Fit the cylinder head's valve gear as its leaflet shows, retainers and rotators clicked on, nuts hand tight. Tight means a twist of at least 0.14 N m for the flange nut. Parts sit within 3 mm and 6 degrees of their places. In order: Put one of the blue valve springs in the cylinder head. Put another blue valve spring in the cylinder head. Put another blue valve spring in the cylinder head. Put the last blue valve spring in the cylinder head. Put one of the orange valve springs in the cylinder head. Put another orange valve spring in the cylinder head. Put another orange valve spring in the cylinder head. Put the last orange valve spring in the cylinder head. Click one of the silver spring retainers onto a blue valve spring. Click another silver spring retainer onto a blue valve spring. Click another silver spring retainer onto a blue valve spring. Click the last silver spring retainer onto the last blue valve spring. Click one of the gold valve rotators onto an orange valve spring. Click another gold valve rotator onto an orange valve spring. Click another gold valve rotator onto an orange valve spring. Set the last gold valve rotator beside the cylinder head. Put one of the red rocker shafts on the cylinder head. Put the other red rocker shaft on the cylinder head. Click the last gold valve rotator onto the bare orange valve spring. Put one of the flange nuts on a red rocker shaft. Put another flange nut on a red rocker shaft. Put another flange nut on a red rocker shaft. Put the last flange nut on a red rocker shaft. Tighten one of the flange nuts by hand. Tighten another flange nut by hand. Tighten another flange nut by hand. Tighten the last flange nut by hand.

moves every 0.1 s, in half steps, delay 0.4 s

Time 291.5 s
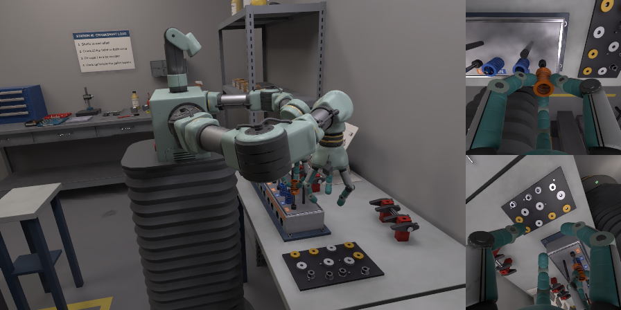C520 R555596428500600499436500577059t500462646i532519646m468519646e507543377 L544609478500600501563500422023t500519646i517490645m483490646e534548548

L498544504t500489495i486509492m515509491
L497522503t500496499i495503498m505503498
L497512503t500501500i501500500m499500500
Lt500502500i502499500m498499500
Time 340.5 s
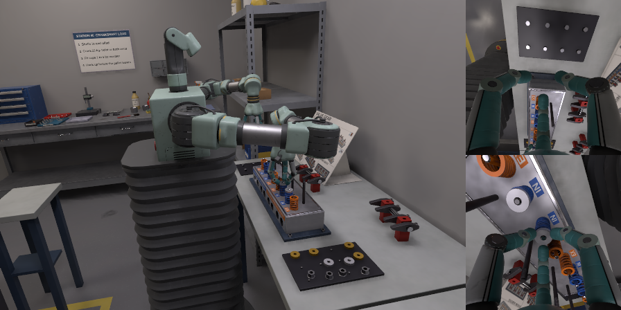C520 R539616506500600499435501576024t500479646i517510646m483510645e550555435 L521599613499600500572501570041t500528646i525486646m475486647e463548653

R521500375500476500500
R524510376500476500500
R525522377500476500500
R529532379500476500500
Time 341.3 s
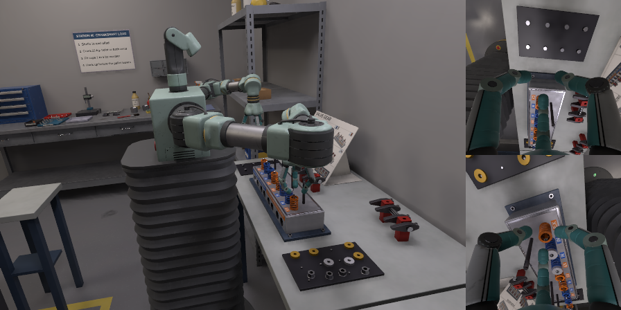C520 R545612466500600500418500557039t500472646i524514646m476514647e529549395 L520599613499600500572501570041t500528646i525486646m475486647e463548653

R531568406500474500500
R530574415499476498500
R525576421499478498500e478518487
R520564436499482498500e491512495
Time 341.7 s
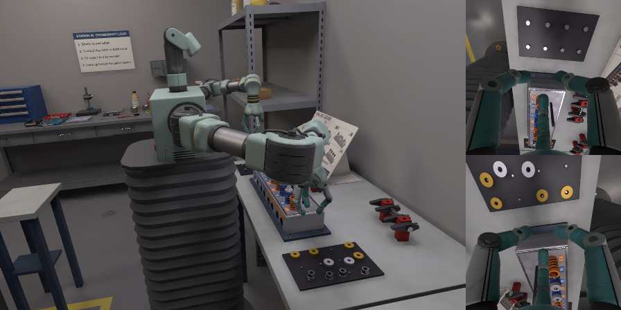C520 R551621446500600500410500544039t500472646i524514646m476514647e517552384 L520599613499600500572501570041t500528646i525486646m475486647e463548653

R513548453499486498500
R507524474
R501508489
R499498498500500500500
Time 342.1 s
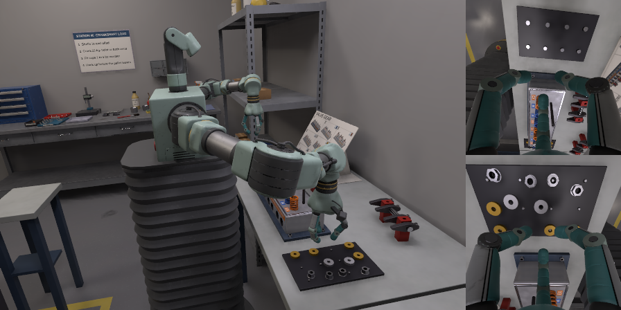C520 R557635431500600500405500530039t500472646i524514646m476514647e512555380 L520599613499600500572501570041t500528646i525486646m475486647e463548653

hold
hold
R498514501m501499500
R498532501m501500500
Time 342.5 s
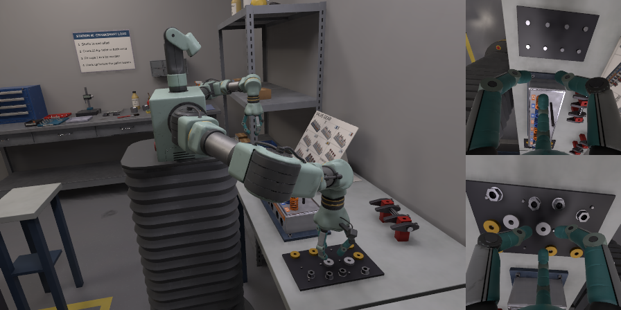C520 R558640426500600499403501526039t500472646i524514646m476514647e511556380 L520599613499600500572501570041t500528646i525486646m475486647e463548653

R498548501
R500548500t500504500i497498500m504498500
R500534500t500512500i491495500m509494500
R498516501t500509500i493496500m507496500
Rt500504498i494497498m507496497
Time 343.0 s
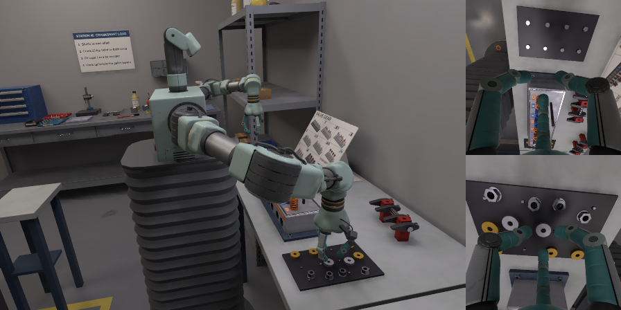C520 R558643426500600499403500526039t500472646i524514646m477514647e512558381 L520599613499600500572500570041t500528646i525486646m475486647e463548653

R497500500t500507496i488493494m512493494
Rt500514493i481489489m519489489
Rt500514493
Rt500514493
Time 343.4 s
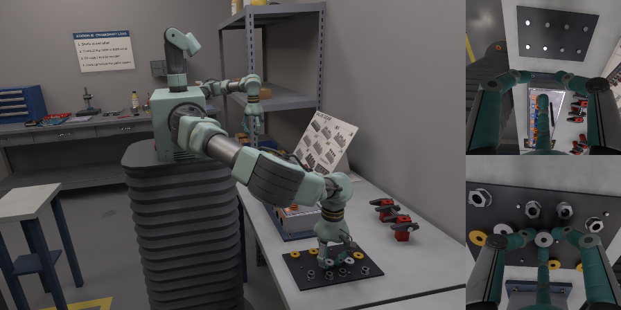C520 R559649427500600499403500526025t500481647i519511647m482510647e513560382 L520599613499600500572501570041t500528646i525486646m475486647e463548653

hold
R499496498m517489490
R499494498
R499490498
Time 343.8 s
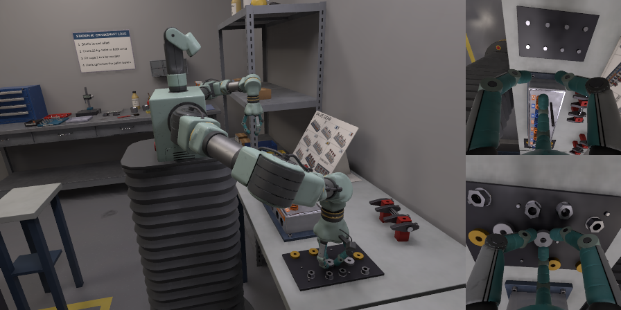C520 R559649427500600499403500526022t500481645i517510645m484509646e513560382 L520599613499600500572501570041t500528646i525486646m475486647e463548653

R499484498
R497468500500502500500
R495448504500506500500
R490422519500510500500
R481406540500514500500
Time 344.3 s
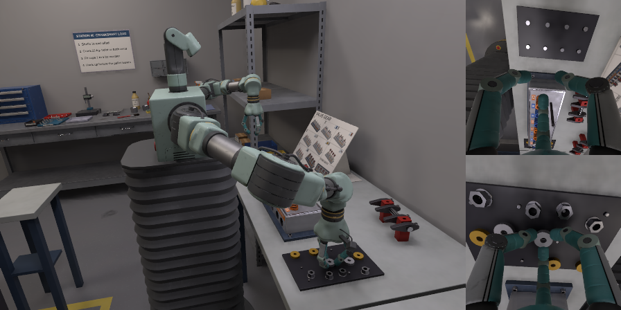C520 R559648426500600499403500526022t500481645i517510645m484509646e513560382 L520599613499600500572501570041t500528646i525486646m475486647e463548653

R471404568500516500500i484489491
R462412592500518500500
R457420607500518500500
R458426611500516500500e563476547
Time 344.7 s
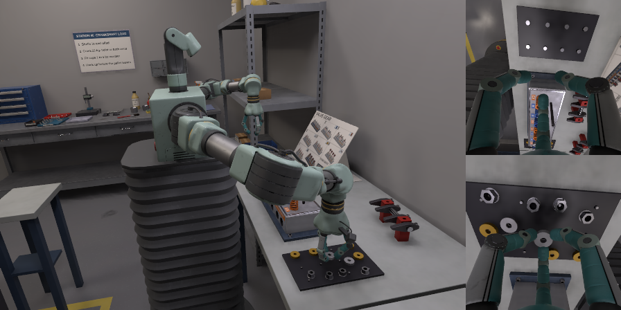C520 R558639428500600499405501530022t500481645i517510645m484509646e511556380 L520599613499600500572501570041t500528646i525486646m475486647e463548653

R456432610500516500500e569474554
R458438608501516502500
R459448613501518502500
R464456619501518502500
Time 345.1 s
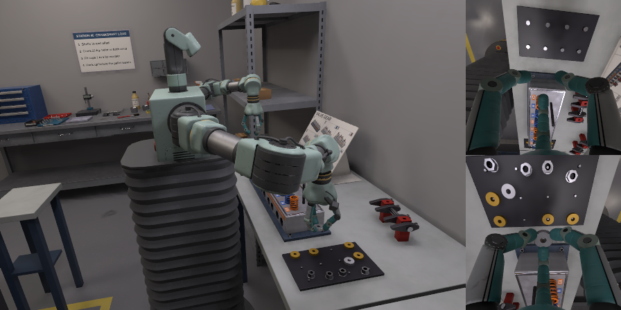C520 R552623444501600499408501540022t500481645i517510645m484509646e518552385 L520599613499600500572500570041t500528646i525486646m475486647e463548653

R469470625501516502500
R475482628501516502500i484488491m516488490
R476492627500516500500
R478496626500518500500
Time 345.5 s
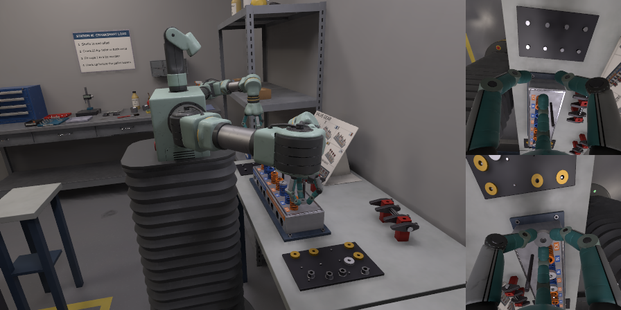C520 R544613464501600499413501550022t500481645i517510645m484509646e532549398 L520599613499600500572500570041t500528646i525486646m475486647e463548653

R475498626500516500500
R475498628501516502500
R475496628502516499500
R476496630502518499500
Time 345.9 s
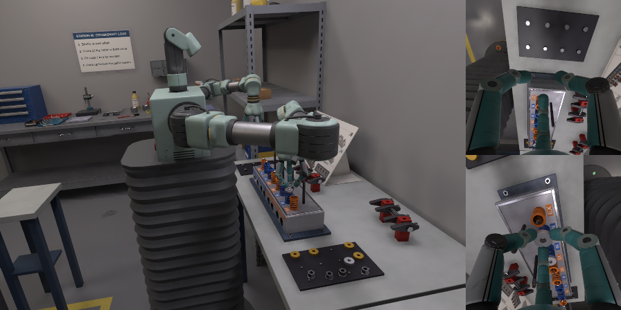C520 R540610487500600499419501558022t500480646i517509645m484509646e546550421 L521599613499600500572501570041t500528646i525486646m475486647e463548653

R476498630502516499500
R477498631503516500500
R483498629503516500500
R487502621502516499500
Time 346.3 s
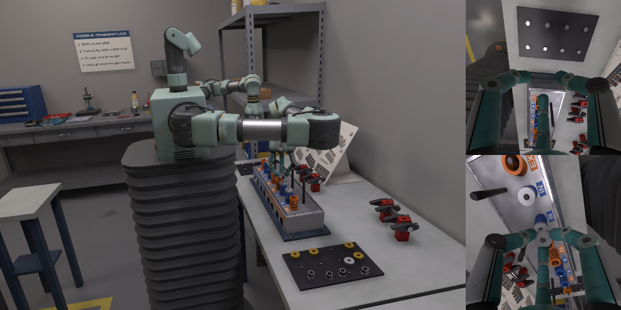C520 R536610511500600498425501566022t500480646i517509645m484509646e553552446 L520599613499600500572501570041t500528646i525486646m475486647e463548653

R491518589500512500500
R494532552m516487490
R498528520
R500514503
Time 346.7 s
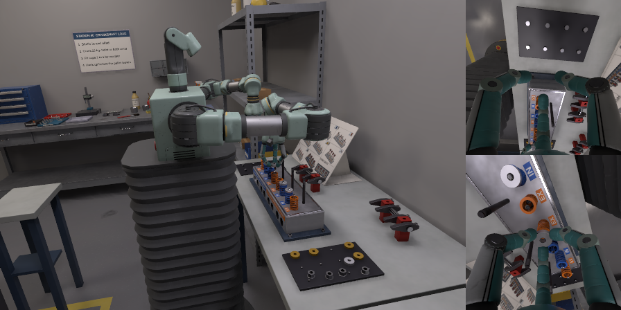C520 R532610535500600499432501574022t500480646i517509645m484509646e552554471 L520599613499600500572501570041t500528646i525486646m475486647e463548653

hold
R497498497502500499500
hold
hold
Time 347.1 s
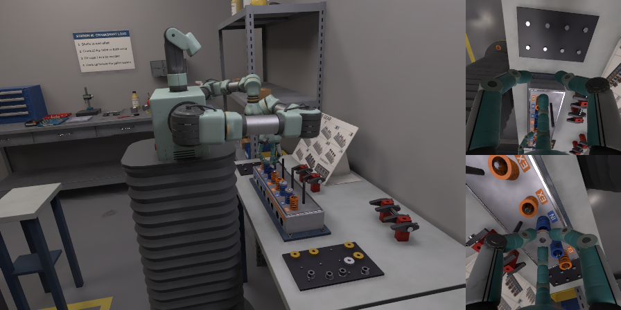C520 R532615545499600498436501576022t500480646i516509645m484508646e551557477 L520599613499600500572501570041t500528646i525486646m475486647e463548653

hold
R499500498
R497502500
R497504500
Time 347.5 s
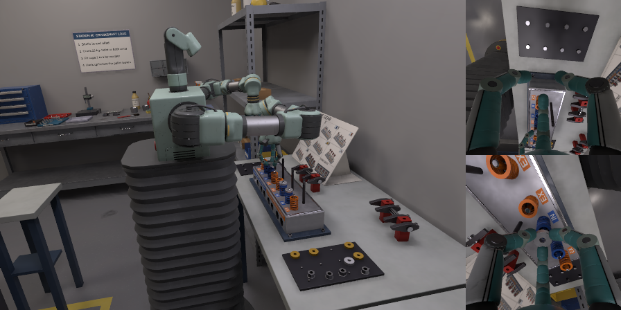C520 R532615545500600499436501577022t500480646i516509645m484508646e551557477 L520599613500600500572501570041t500528646i525486646m475486647e463548653

R496506501t500515493i486488491m515488490
R497506500
R497508500
R497508497
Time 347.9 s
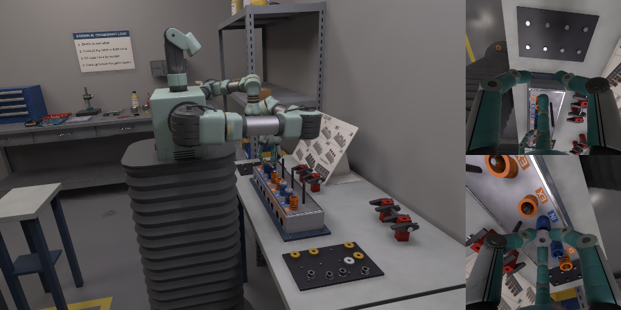C520 R532616545500600499436501576022t500480646i516509645m484508646e550558478 L520599613499600500572501570041t500528646i525486646m475486647e463548653

R499510496
R499510496
R497512497
R499512498
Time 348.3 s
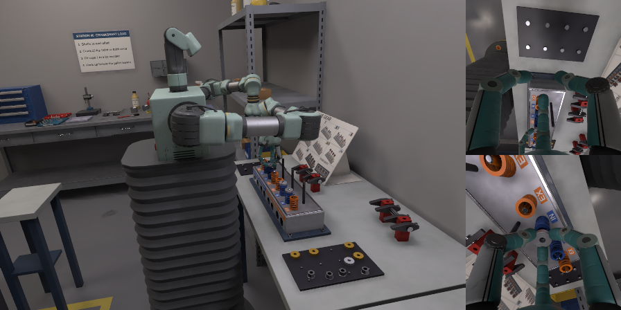C520 R531617546500600499435501576022t500480646i517508645m484508645e550559478 L520599613499600500572501570041t500528646i525486646m475486647e463548653

R499512498
R497512497
R497514497m514488491
hold
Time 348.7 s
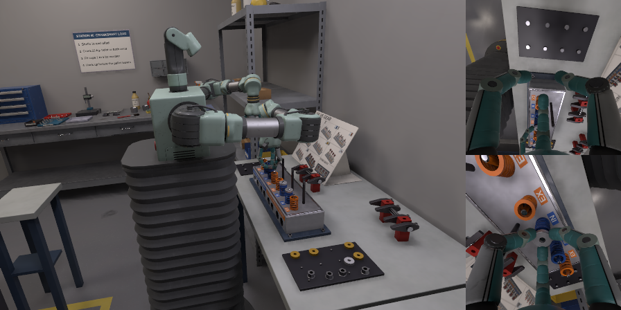C520 R531620546500600499435501576022t500479646i517508645m484508645e550561478 L520599613499600500572501570041t500528646i525486646m475486647e463548653

R499496498
hold
hold
hold
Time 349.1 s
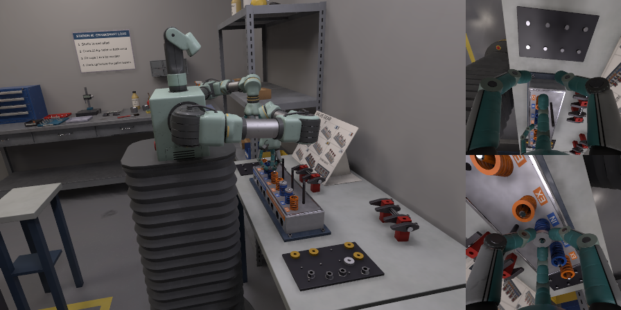C520 R531621546500600499436501576022t500479646i516508645m484507645e550561478 L520599613500600500572500570041t500528646i525486646m475486647e463548653

hold
hold
R499496496t500508496i493494496m507494496
R499492496t500501500i499500500m501500500
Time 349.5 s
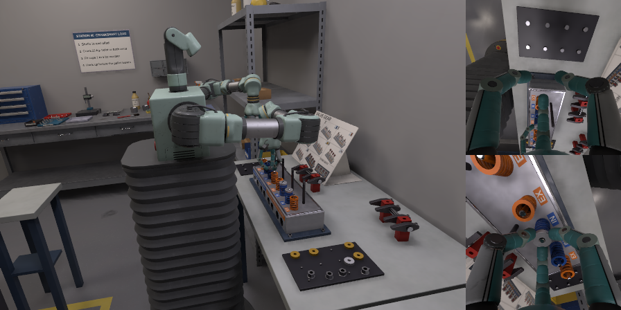C520 R531621546500600499435501576022t500479646i517507645m484507645e550561478 L520599613499600500572501570041t500528646i525486646m475486647e463548653

R499472496t500499500i501501500m499501500
R499452490
R499438459500498500500t500498499i501500499m499500499
R500444422500494500500t500495500i505503500m494503500
R505462388500490500500i506504501m494504501
R513480369500488500500i505504501m495504501
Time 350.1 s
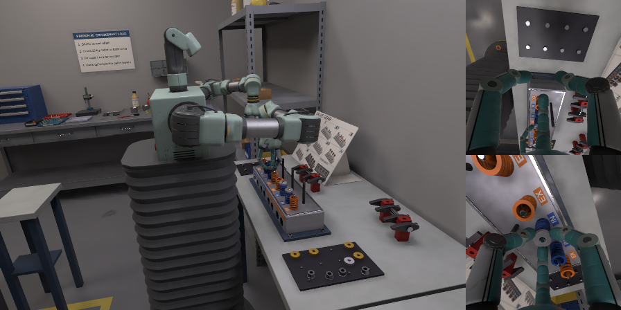C520 R532618546500600499436501576025t500478646i518509645m483509646e550558478 L520599613499600500572501570041t500528646i525486646m475486647e463548653

R518492362500488500500t500498500m497503501
R518496362500488500500i501502501
R517496365498488501500
R517498365498486501500t500500501
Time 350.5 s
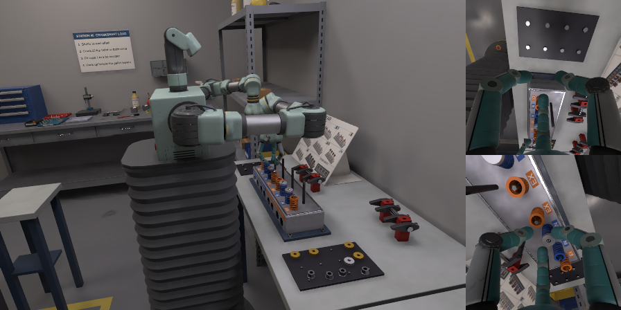C520 R532610532500600499433501574035t500474646i522511646m478511646e553553461 L520599613500600500572501570041t500528646i525486646m475486647e463548653

R519498364498486501500
R522500364500488500500
R526504363500488500500
R530508365500488500500
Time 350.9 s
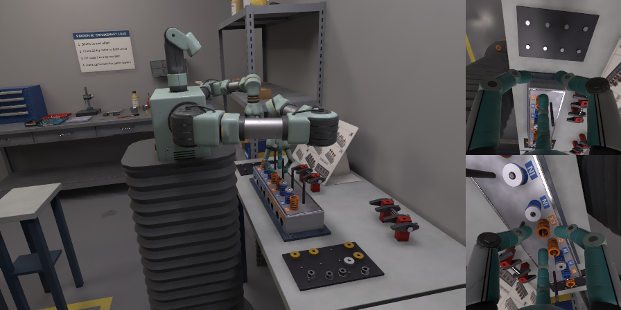C520 R536609507500600500427501569039t500472646i524514647m476513646e551551435 L520599613499600500572501570041t500528646i525486646m475486647e463548653

R538514371497488500500
R546520378499488498500
R558528386499488498500
R565536391500488500500
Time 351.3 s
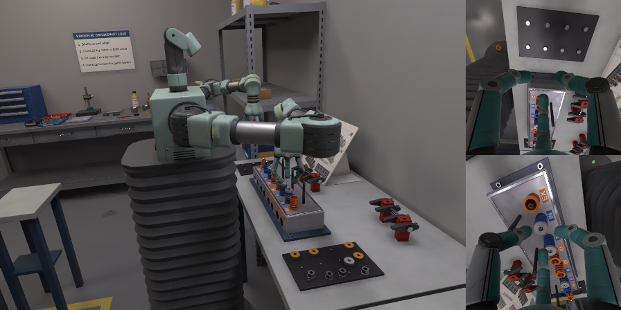C520 R541610483500600500422500562039t500472647i524514647m476513646e540550409 L520599613500600500572501570041t500528646i525486646m475486647e463548653

R569540395500488500500
R570542397499486498500
R567552399499486498500
R562564403499486498500
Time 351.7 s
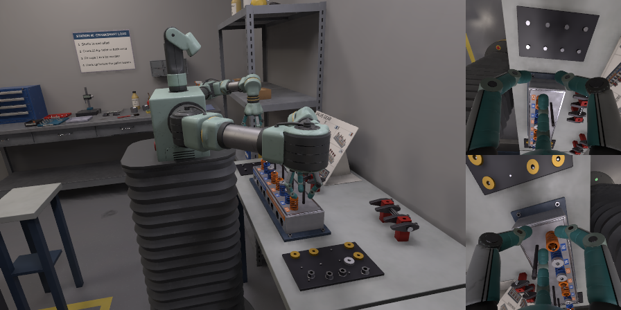C520 R550614462500600500417500556039t500472647i524514647m476513646e527550393 L520599613500600500572501570041t500528646i525486646m475486647e463548653

R556578408499488498500
R550582416499488498500
R541572434499490498500
R531554453
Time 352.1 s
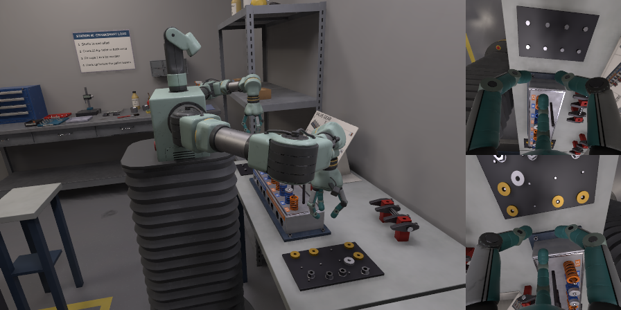C520 R563623443500600500413500549039t500472647i524514647m476513646e521553387 L520599613499600500572501570041t500528646i525486646m475486647e463548653

R518528475
hold
hold
hold
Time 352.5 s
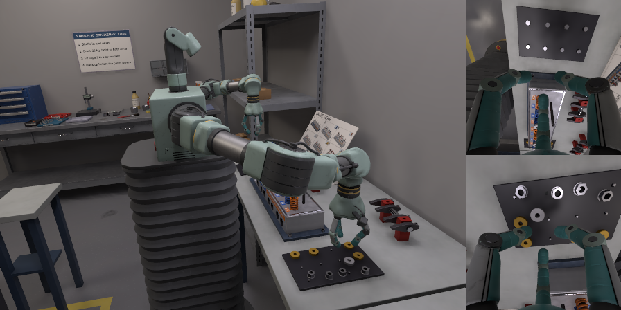C520 R572637429500600499410500543039t500472647i524514647m476513646e520558387 L520599613499600500572500570041t500528646i525486646m475486647e463548653

hold
hold
R498498501500498500500
hold
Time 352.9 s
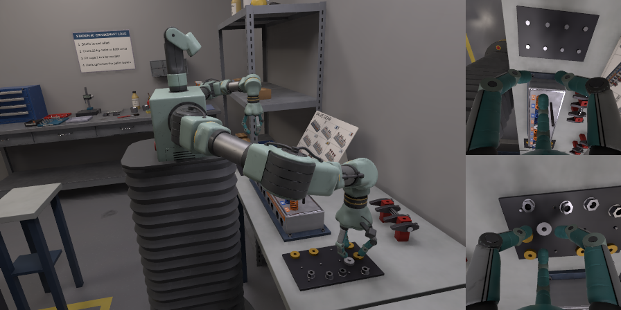C520 R574640427500600499410500543039t500472647i524514647m476513646e520559387 L520599613499600500572501570041t500528646i525486646m475486647e463548653

R498498504
hold
hold
hold
R497512497
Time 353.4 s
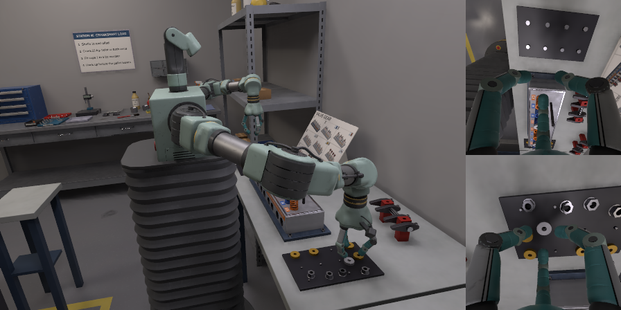C520 R574640427500600499409501542039t500472647i524514647m476513646e520559387 L520599613499600500572501570041t500528646i525486646m475486647e463548653

R496528495
R496544495e508516509
R496546498t500505500i496498500m503499500e509516511
R497534500t500512500i490494500m510495500
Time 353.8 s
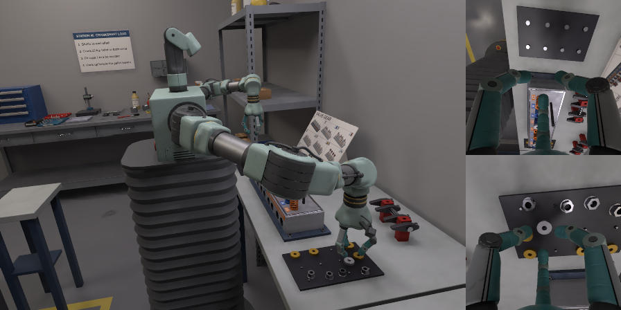C520 R574640427500600499409501542039t500472647i524514647m476513646e520559387 L520599613499600500572501570041t500528646i525486646m475486647e463548653

Rt500505498i495497498m505497498
R497502500t500503500i498499500m501499500
Rt500504499i496497499m503498499
Rt500511496i488493495m512493495
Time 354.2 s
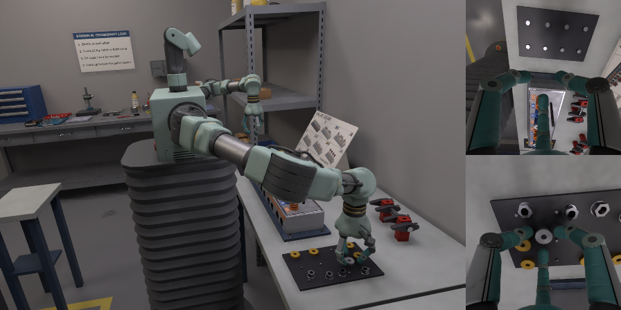C520 R574648427500600499409500542031t500478647i520512647m479512647e521562388 L520599613499600500572500570041t500528646i525486646m475486647e463548653

Rt500516492i481489489m519489490
Rt500516492i480489488m520488489
Ri481489489
hold
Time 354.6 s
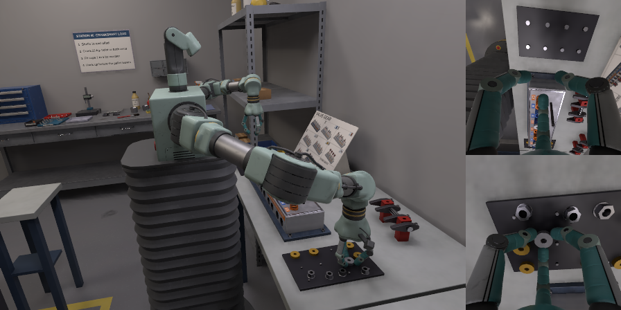C520 R574649427500600499409501542023t500482646i517510646m482510646e521562388 L520599613499600500572501570041t500528646i525486646m475486647e463548653

R497492500i482490490
R497490500
R499484498
R500468500500502500500
R497446503500504500500
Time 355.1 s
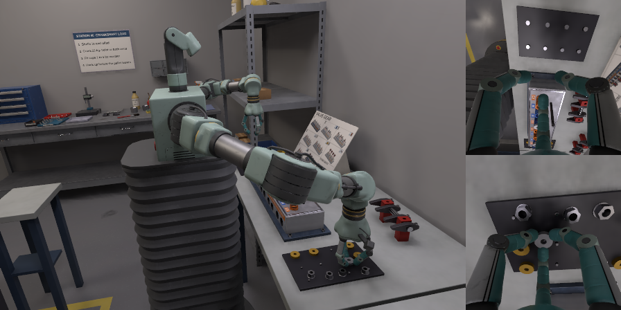C520 R574649427500600499409501542022t500483646i516509645m482510646e521562388 L520599613499600500572501570041t500528646i525486646m475486647e463548653

R486422517500508500500
R470408533500510500500
R451410557500510500500
R437422577500510500500i482491490m521489488
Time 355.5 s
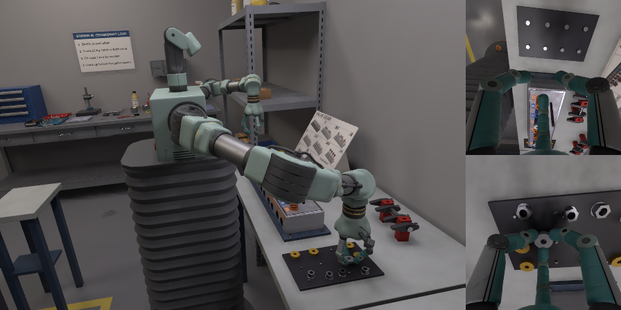C520 R574645427500600499409501542022t500483646i516509645m482510646e520560387 L520599613499600500572501570041t500528646i525486646m475486647e463548653

R427434590500510500500
R424440596501510502500
R425442597501510502500
R428444597501510502500
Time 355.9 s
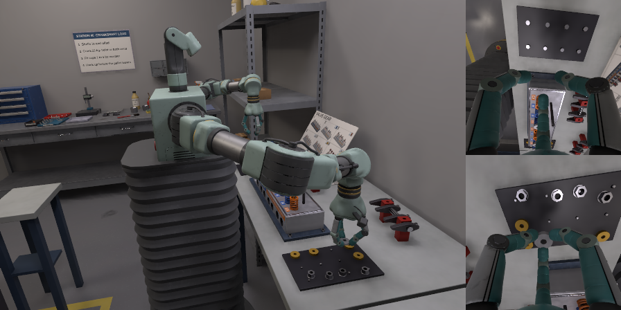C520 R568630434501600499412501547022t500483646i516509645m482510646e519554385 L520599613499600500572500570041t500528646i525486646m475486647e463548653

R432444599500510500500e553480547
R436448601500510500500e561480561
R442458609501510502500e571486579
R450470615501510502500
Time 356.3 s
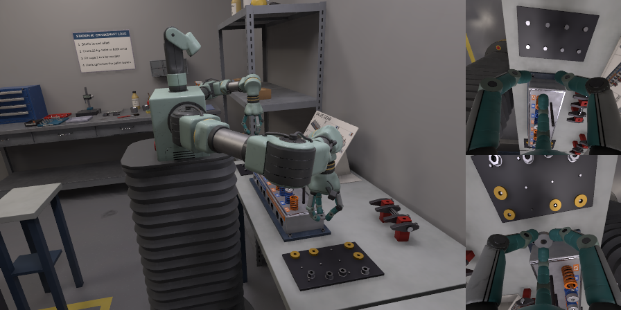C520 R555620451501600499415501553021t500483646i516509645m482510646e523552389 L520599613499600500572501570041t500528646i525486646m475486647e463548653

R462482623500510503500
R472490628501510502500
R479496633501512502500
R479498630501510502500i481492490m520487487
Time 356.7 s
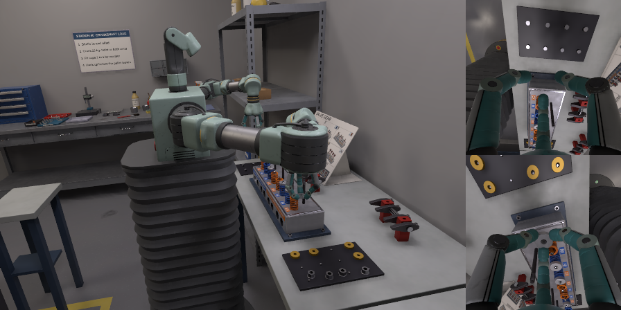C520 R544611469501600499419501558021t500483646i516509645m482510646e535549402 L520599613499600500572501570041t500528646i525486646m475486647e463548653

R479498630500510500500
R476498627502510499500
R475496628502510499500
R475494628502510499500
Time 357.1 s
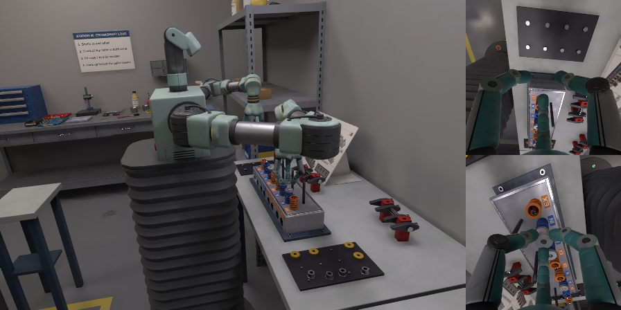C520 R539610493500600499423501564021t500483646i516509645m482511646e548551426 L521599613499600500572501570041t500528646i525486646m475486647e463548653

R477492629502510499500
R476494627502510499500
R478496626503510500500
R479500625503510500500
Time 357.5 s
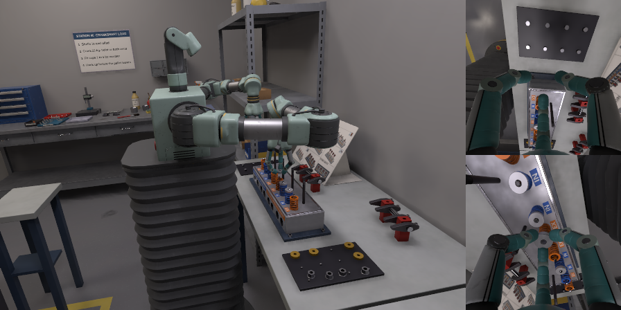C520 R535610516500600499427501568021t500483646i515510645m482510646e553553452 L520599613499600500572501570041t500528646i525486646m475486647e463548653

R485502622503510500500
R490506616502510499500
R495518585t499514493i483491491m521489488
R497530549502504499500
